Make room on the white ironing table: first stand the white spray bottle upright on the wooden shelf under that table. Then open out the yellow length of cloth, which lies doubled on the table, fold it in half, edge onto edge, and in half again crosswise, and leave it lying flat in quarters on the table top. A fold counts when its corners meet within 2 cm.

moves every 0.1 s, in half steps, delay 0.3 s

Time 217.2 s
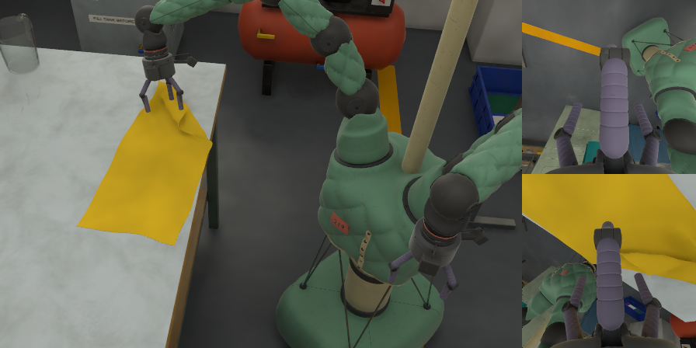C547 R443780564515595473416526547097e516689580 L586746409500600500436500577102e654668462

R489510429524460520500
R489512429524460520500
R490524437522464518500
R492544445517468517500
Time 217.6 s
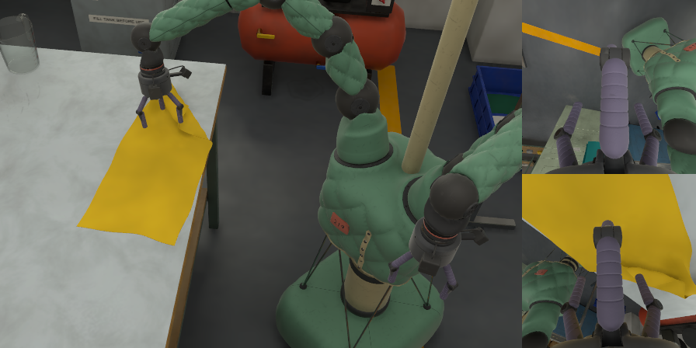C547 R441782553509599488405512529100e515688574 L586746409500600500436500577102e654668462

R495578464512478512500
R498602480
R501598492
R502576498
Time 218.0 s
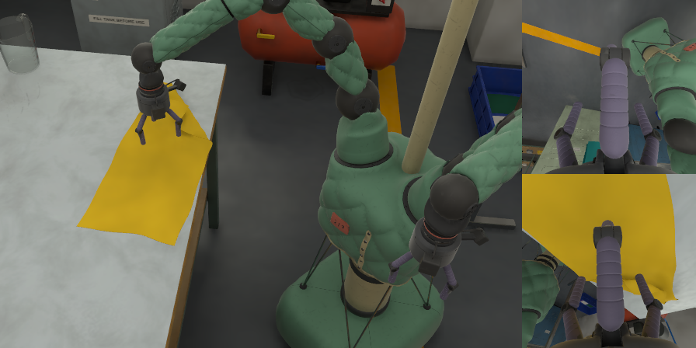C547 R440787545502600499401502514100e514689568 L586746409500600500436500577102e654668462

R502542500
hold
hold
hold
